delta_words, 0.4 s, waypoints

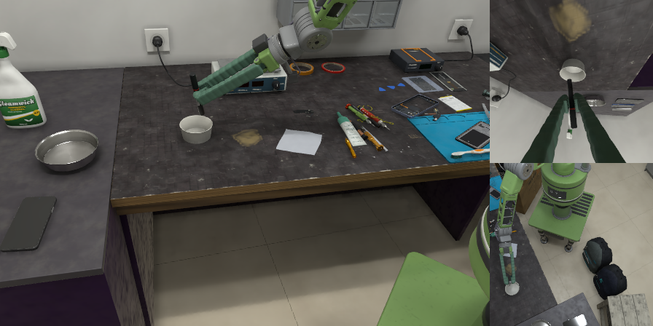R -90 487 904, -80 59 12, 1 22 -98, 12. Camera 632, 2 62 78, 100 -4 0

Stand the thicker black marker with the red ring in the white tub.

R left 7 down 8 away 7 tipnear 10 cw 3 tipleft 8 close 5
